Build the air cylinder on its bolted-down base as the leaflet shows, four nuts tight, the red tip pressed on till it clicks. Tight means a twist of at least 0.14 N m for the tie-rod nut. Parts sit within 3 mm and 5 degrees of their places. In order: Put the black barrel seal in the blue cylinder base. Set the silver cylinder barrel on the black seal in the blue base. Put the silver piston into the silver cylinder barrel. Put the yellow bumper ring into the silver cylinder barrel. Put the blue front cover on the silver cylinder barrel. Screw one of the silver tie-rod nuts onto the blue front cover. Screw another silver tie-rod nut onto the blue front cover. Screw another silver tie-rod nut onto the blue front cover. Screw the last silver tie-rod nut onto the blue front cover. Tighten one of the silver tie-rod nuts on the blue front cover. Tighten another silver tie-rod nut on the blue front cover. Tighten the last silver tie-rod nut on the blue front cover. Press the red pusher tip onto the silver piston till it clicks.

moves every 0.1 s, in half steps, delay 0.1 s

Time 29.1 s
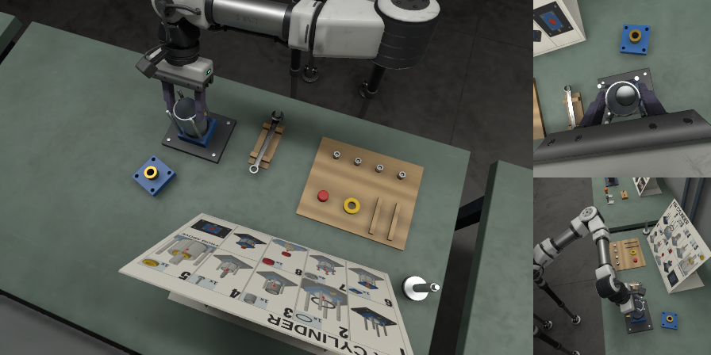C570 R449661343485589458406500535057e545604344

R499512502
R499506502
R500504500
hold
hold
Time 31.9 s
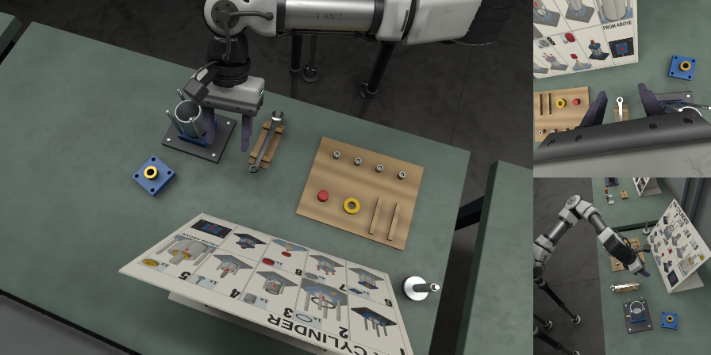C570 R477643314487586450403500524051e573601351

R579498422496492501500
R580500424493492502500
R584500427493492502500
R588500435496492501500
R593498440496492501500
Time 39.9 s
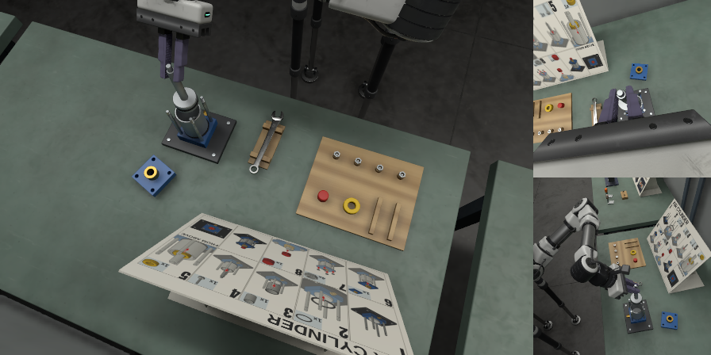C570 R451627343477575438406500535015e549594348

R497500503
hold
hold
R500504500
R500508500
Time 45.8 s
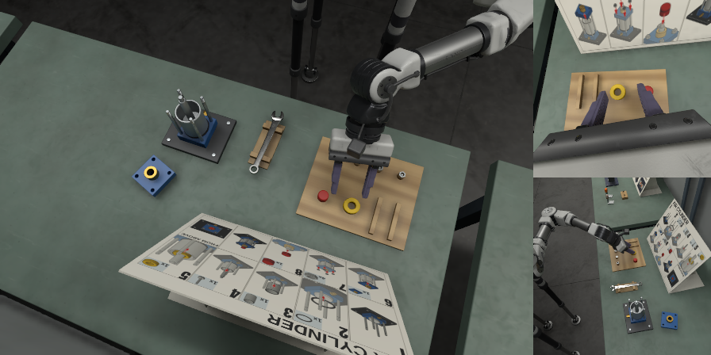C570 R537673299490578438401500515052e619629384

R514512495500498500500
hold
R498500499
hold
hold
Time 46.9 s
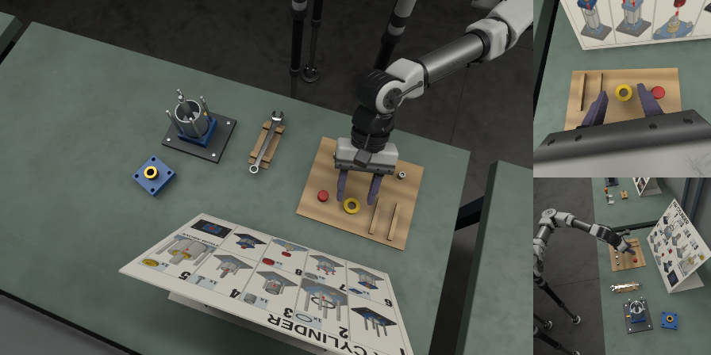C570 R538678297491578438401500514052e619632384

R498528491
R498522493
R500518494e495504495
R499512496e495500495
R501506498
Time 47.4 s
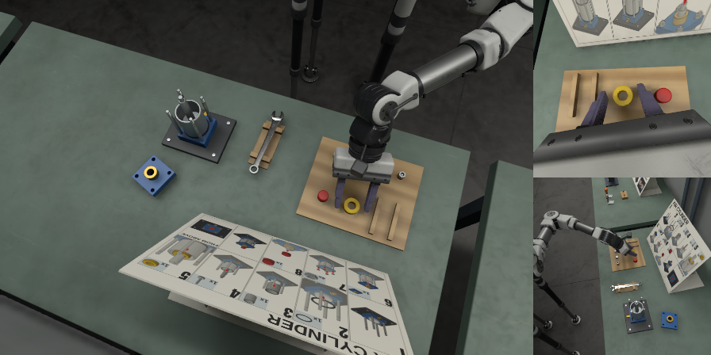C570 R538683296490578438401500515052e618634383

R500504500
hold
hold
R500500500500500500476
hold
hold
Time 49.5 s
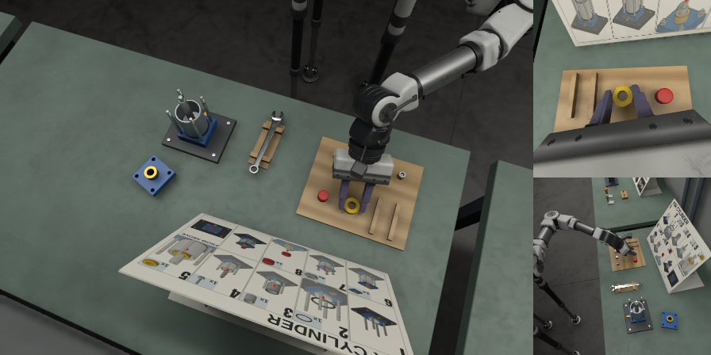C570 R538683295490578438401500515034e618634383

R490452506500502500500
R476442514500504500500
R459442522500504500500
R439448533500504500500
R425458542502506501500
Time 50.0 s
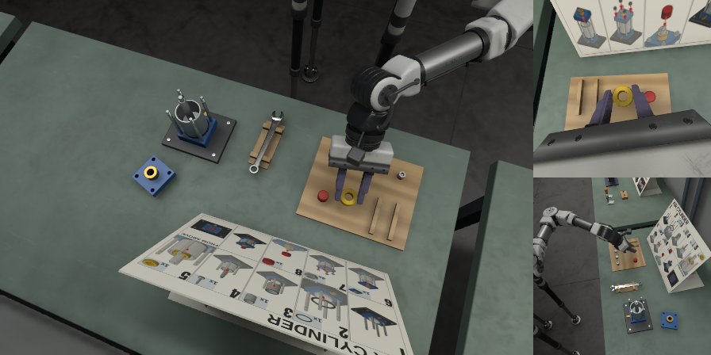C570 R533671298489578438402500517034e617628381

R415464548500506500500
R410466548500506500500e454466448
R408466548500506500500
R410466548500506500500
R410466550500506500500
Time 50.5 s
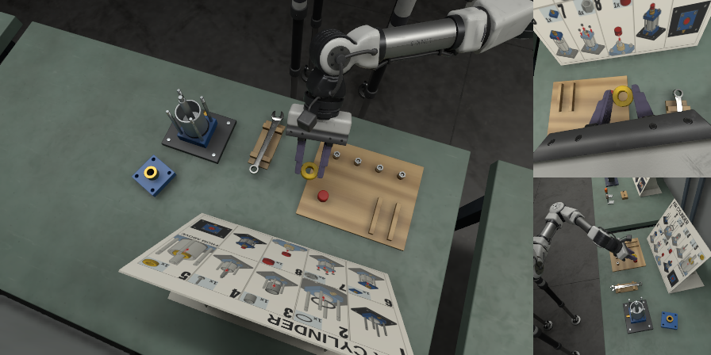C570 R511661310486578439402500522034e607620369

R410466550500506500500
R410466550500506500500
R410466548500506500500
R410466548500506500500
R410466548500506500500
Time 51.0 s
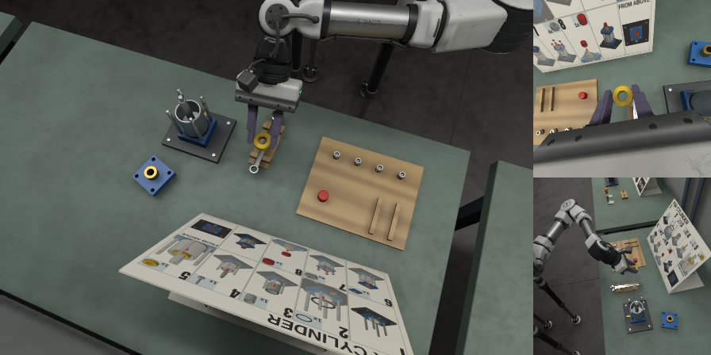C570 R488652323483578440404500527034e588612355

R410466548500506500500
R410466548499506502500
R410468548499506502500
R413470547500506500500
R422480543500506500500
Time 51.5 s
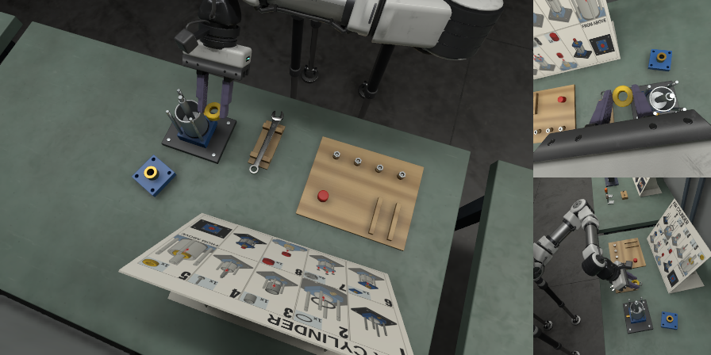C570 R465644335479578440405499532034e564603347

R434490536
R456500525
R473504516500502500500
R488504507
R495502503
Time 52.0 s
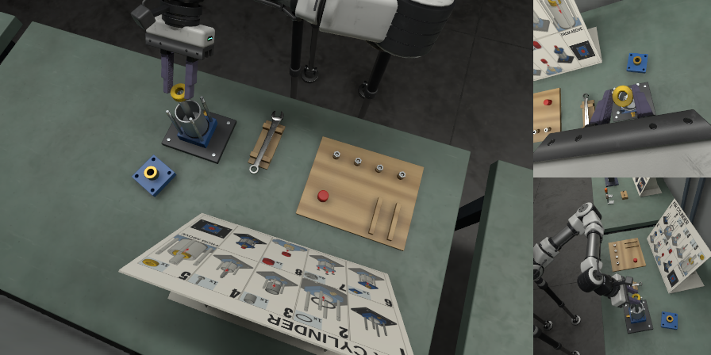C570 R450641344478578441406500535034e547600345

hold
hold
R500502500
R500506500
R500510500502500501500
R498514499
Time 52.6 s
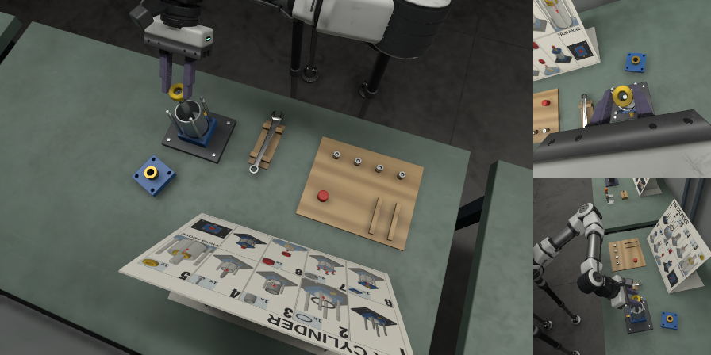C570 R449642344478578441406500535034e547600345

R498518499
R500520500
R500520500
R500520500
R500522500
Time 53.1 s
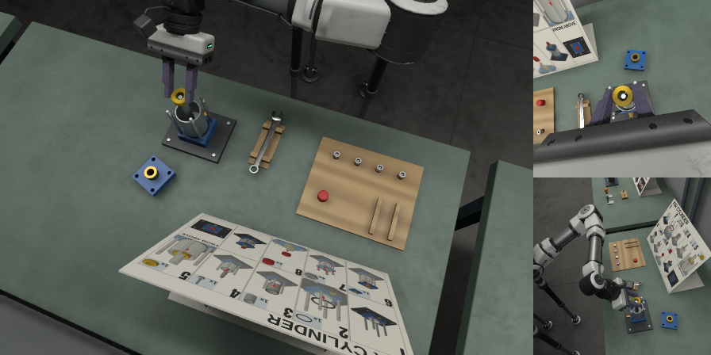C570 R449647344477578442406499535034e546602345

R500524500
R500528500
R500532500
R500532500
R500528500
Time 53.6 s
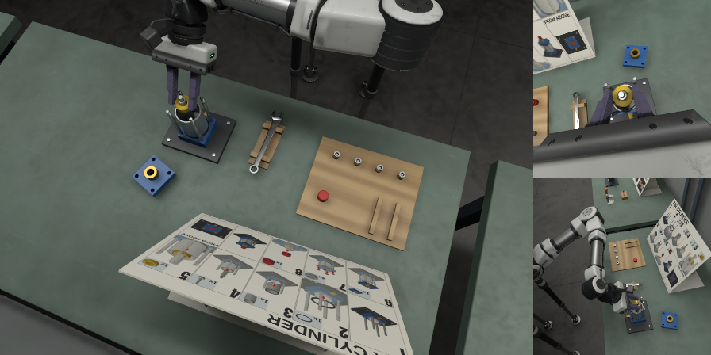C570 R449653344477578442406499535034e546605344

R500520500
R502514501
hold
hold
hold
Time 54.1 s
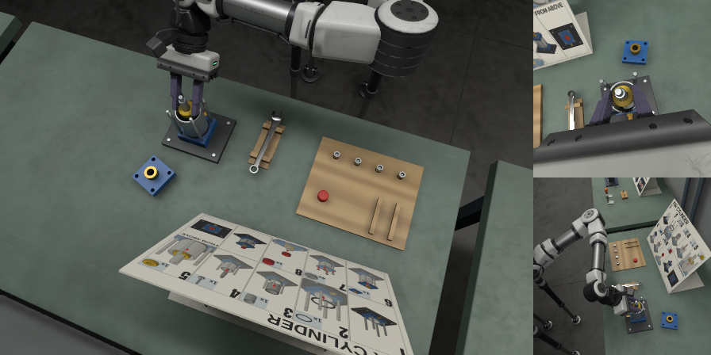C570 R449658344477578442406499535034e546607343

R500500500500500500514
R500500500500500500512
hold
hold
hold
hold
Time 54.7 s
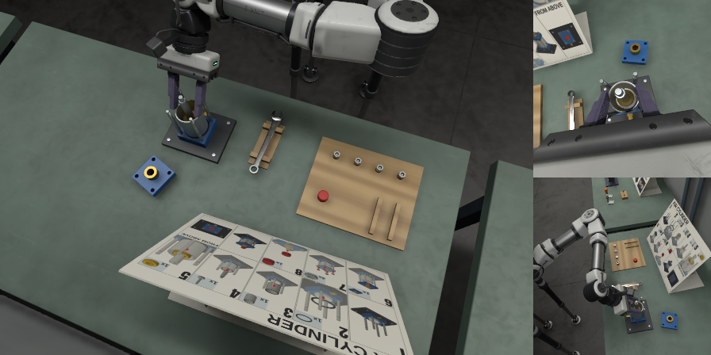C570 R449658344477578442406499535046e546607343

hold
hold
R500490500
R500476500500502500505
R500456500
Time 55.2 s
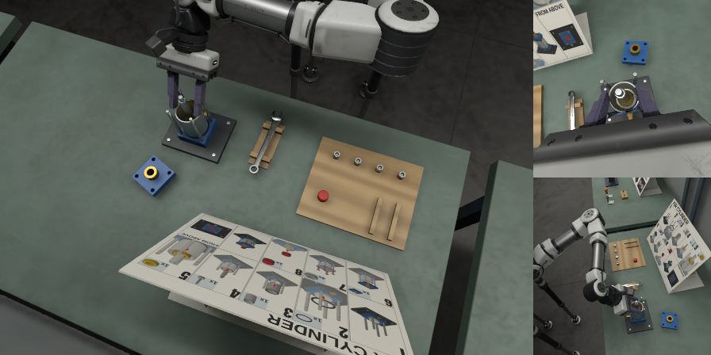C570 R449656344477578442407499536046e546606343

R499440498500506500519
R490438491500520500500
R480448482500536500530
R468474466500554500500
R456500455500568500521
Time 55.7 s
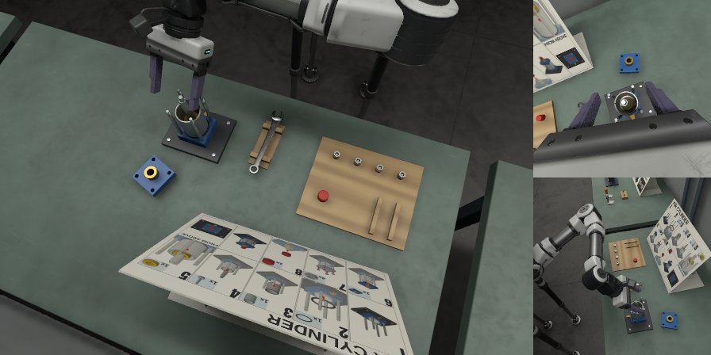C570 R445643340464578449418499557085e553605344

R449522445499576502500
R444534437499580502500
R445540436499582502500
R446542438499582502500
R451544443499582502500
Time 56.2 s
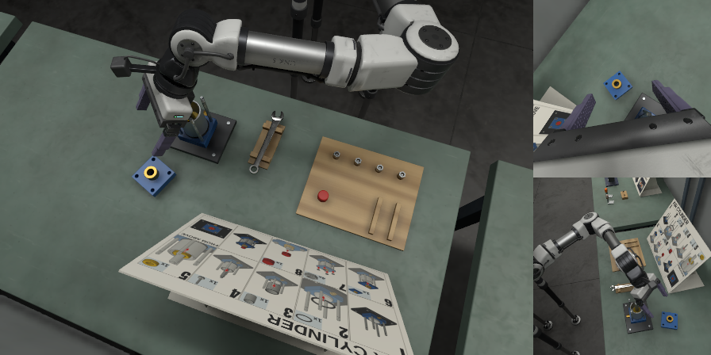C570 R432651325440578484474500597100e556623342

R456548449499582502500
R467558462499582502500
R479568478499582502500
R491574494499574502500
R499568502499564502500
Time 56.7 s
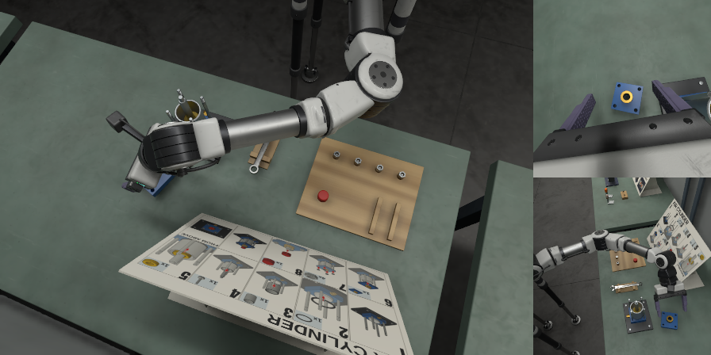C570 R425667317443577528543499590100e537638341

R503552505499546502500
R501532504498528501500
R501516502498514499500
hold
hold
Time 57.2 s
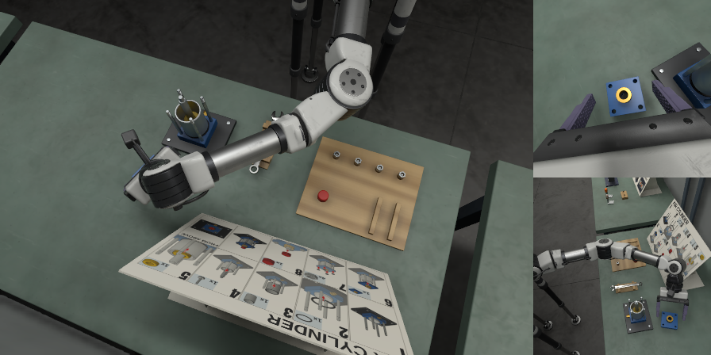C570 R425675318451577541564499577100e530641342

hold
R501506498
R500512500
R498522501
R498528501
R498532501
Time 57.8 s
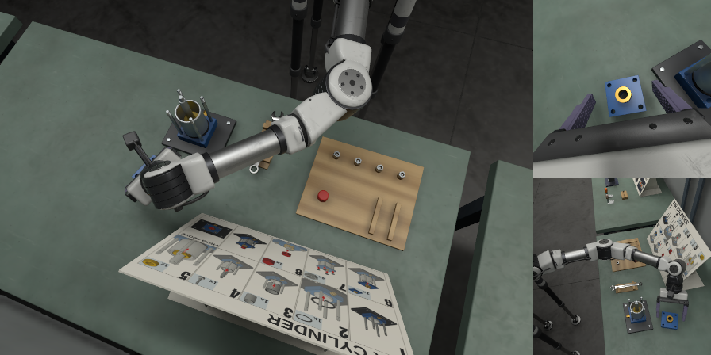C570 R425678318451577541564499577100e529643343

R498534501
R498530501
R498524501
R500514500
R500508500
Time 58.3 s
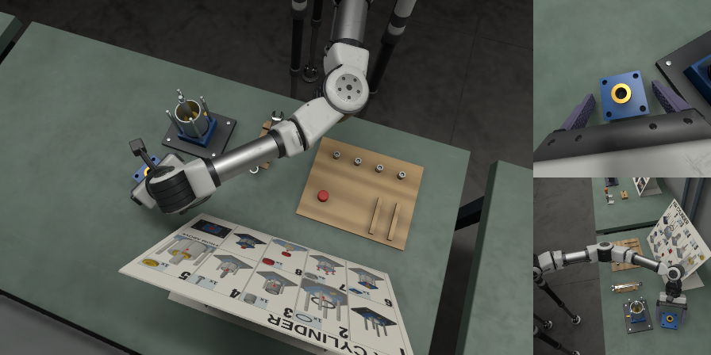C570 R424685318451577541564500577100e529646343

hold
hold
R499500502500500500461
hold
hold
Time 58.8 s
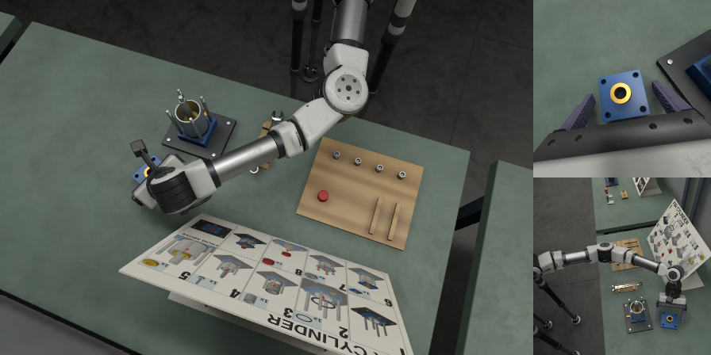C570 R424686318451577541564500577100e529646343

hold
hold
hold
hold
hold
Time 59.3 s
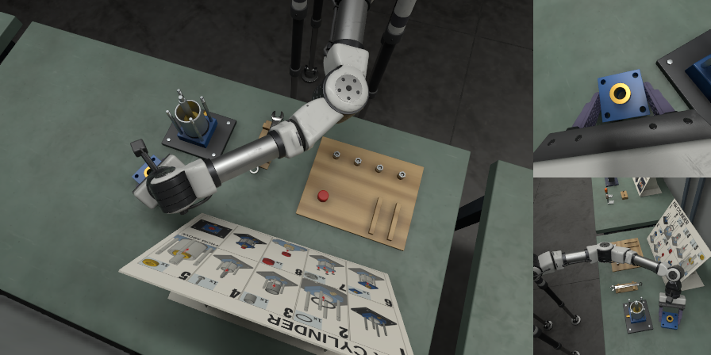C570 R424686318451577541564500577072e529646343

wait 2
R500494500
R500484500500498500500
R501464502499488502500
R503444503499476502500
R505424505500460500500
R507412506500448500500e567466491
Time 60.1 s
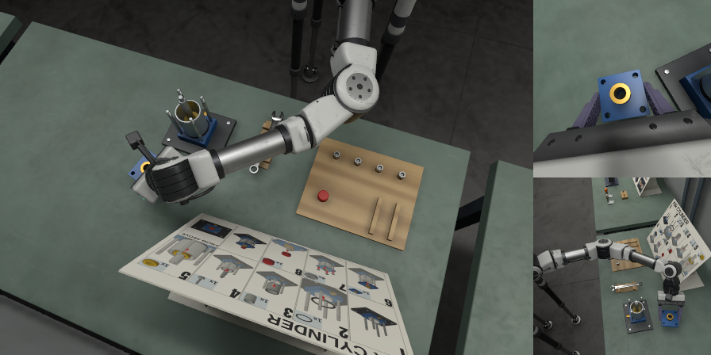C570 R425676319445577532550500586072e536642342

R510406509500436500500e570460494
R512402509502430501500e563444496
R512400509502428501500e554420498
R515406512502426501500e539406502
R522416518502426501500e533408507
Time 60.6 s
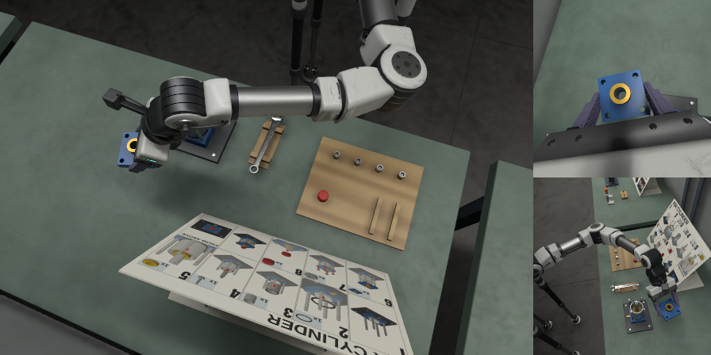C570 R428651321437577494491500600072e552625341

R530428529502426501500
R541450542500426500500
R551472555500426500500
R560488564500426500500
R563496567502426501500
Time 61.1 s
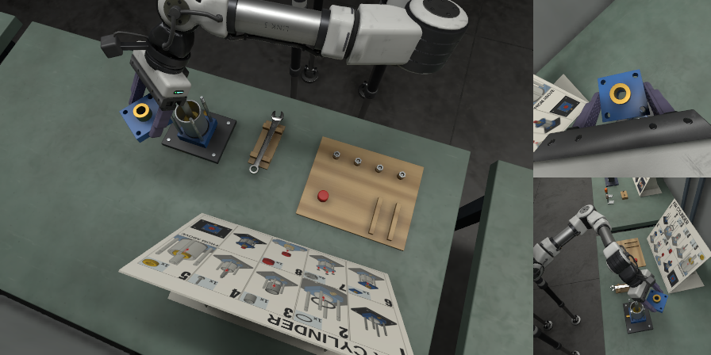C570 R439640333453577457432500573072e556603345

R556504561502432501500e468460510
R547508550500442500500e457496499
R531512531501458498500e458512493
R518512517501472498500e470504496
R509508506502486501500e484500500
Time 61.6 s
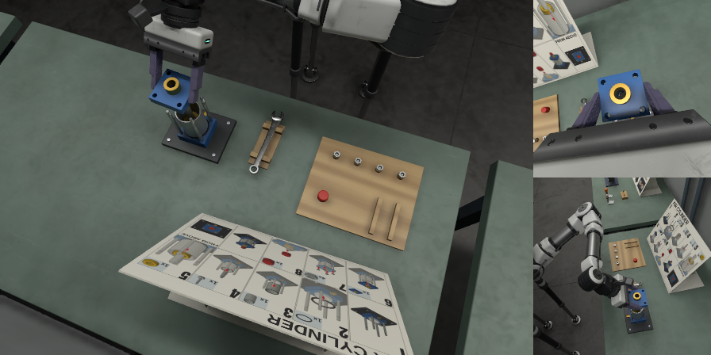C570 R449641343475577441408499539072e549600346

R503502503e496498501
hold
hold
R500502500
R500506500501500498500
R499510502
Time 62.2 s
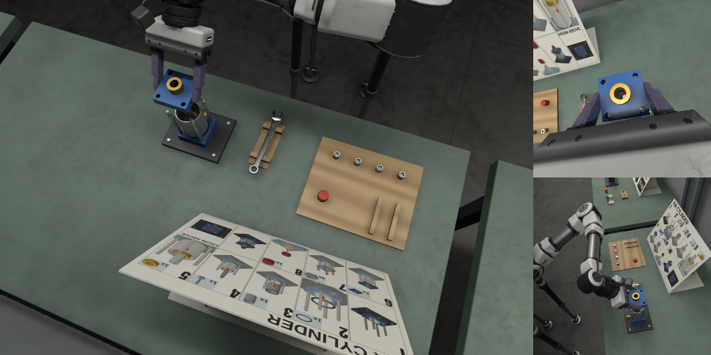C570 R449642344477577441406499535072e547599345

R498514501498500499500
R498518501
R500520500
R502520501
R500520500
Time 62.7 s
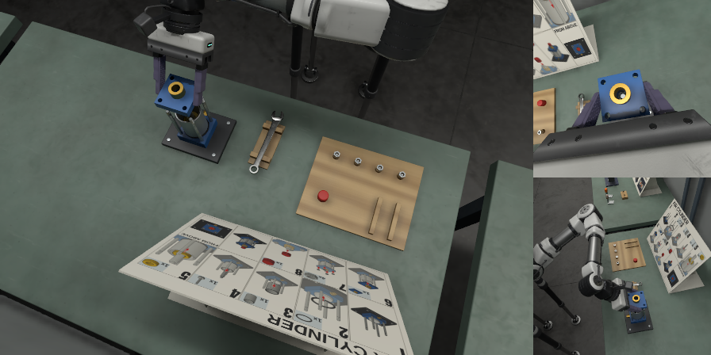C570 R449647344478577440406500535072e546601345

R500520500
R500518500
R500516500
R500514500
R500514500
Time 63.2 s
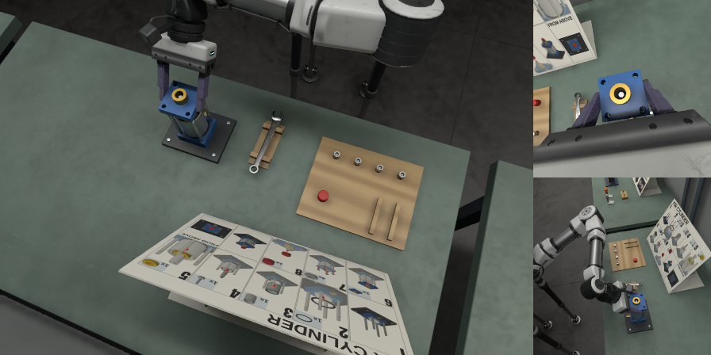C570 R449652344478577440406500535072e546603344

R502514501
R502516501
R500516500
R500518500
R500516500
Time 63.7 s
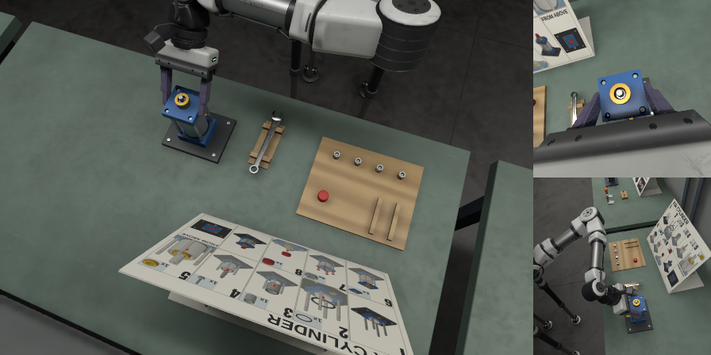C570 R449656344478577440406500535072e545605344

R500514500
R500510500
R500508500
R500504500
hold
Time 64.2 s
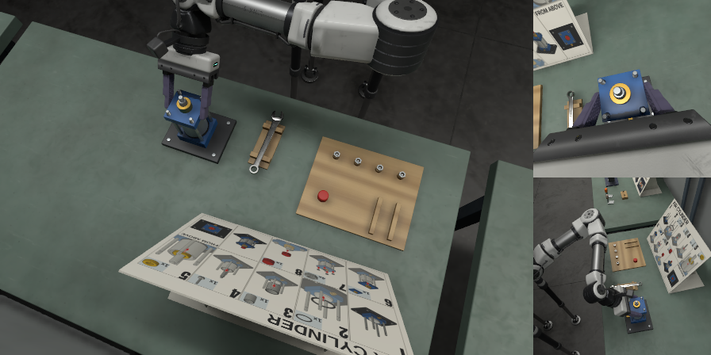C570 R449659344477577440406500535072e545607343

hold
R500506500501500498520
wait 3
R500502500500500500500
hold
hold
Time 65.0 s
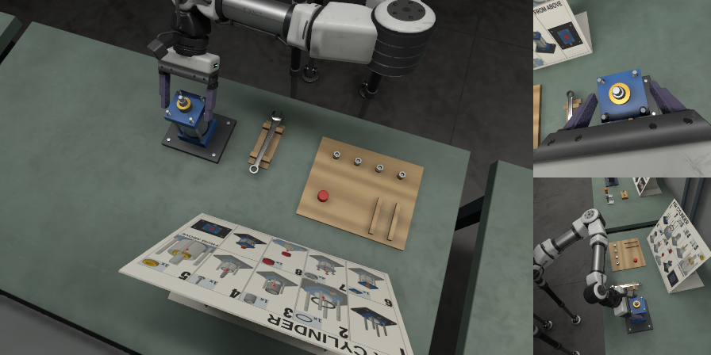C570 R449660344478577440406500535092e545607343

hold
R500492500
R500478500
R500456500
R502440499500498500490
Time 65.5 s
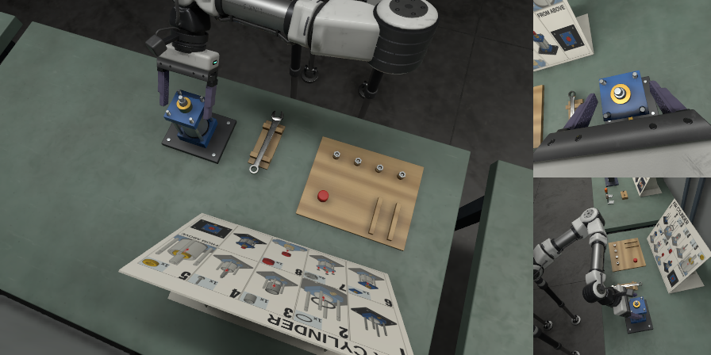C570 R449657344478577440406500535092e545606343

R506426500504494499500
R515422498507490498475
R535438493511482497500
R557460488516476496478
R581486482519472497500
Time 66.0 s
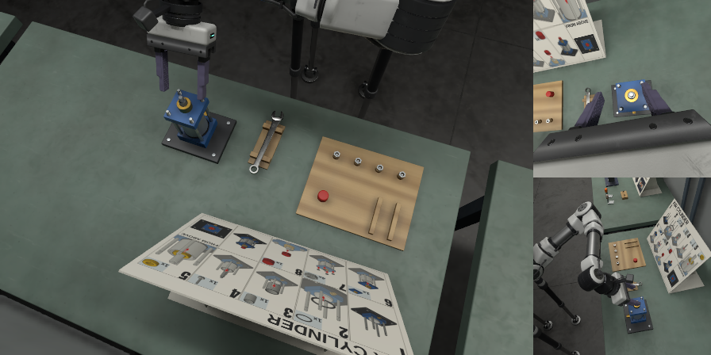C570 R456639343486582444403499523053e550598346

R597506478519470497490
R608518477519468497500
R610522478521468497492e588514518
R612522476521468499500e593514525
R610522476521468499493e595506534
